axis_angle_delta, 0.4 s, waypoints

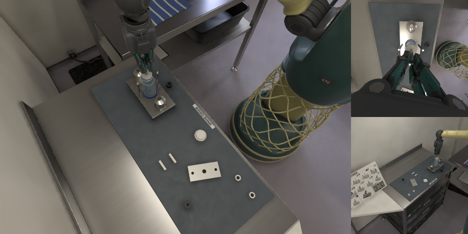R 720 -515 233, 0 0 -100, -87 50 0, 11. Camera 995 -165 755, -34 -26 -90, -64 76 2

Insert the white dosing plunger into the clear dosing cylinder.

position: -0.1 0.1 -0.6; rotation: 0.67 -0.65 -0.34 0.1; gripper: 0.0
